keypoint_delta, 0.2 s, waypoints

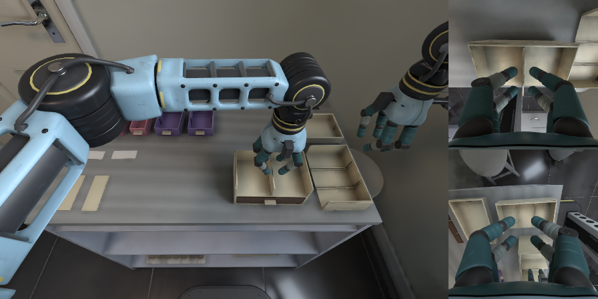R 335 369 308, -1 100 0, -4 -1 -100, 24, tips 19 -20 131, 19 20 131, -19 20 131, -19 -20 131. L 115 418 274, 0 100 1, 100 0 -1, 17, tips 19 17 131, 19 -16 131, -19 -17 131, -19 16 131. Base. Head 0 53. Camera 536, 0 80 60, 100 0 0

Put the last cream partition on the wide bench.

R500500500t500499500i500501499m500500500r500500500 L500506500505499500496499500t500500499i500500500m500500500 B500500500
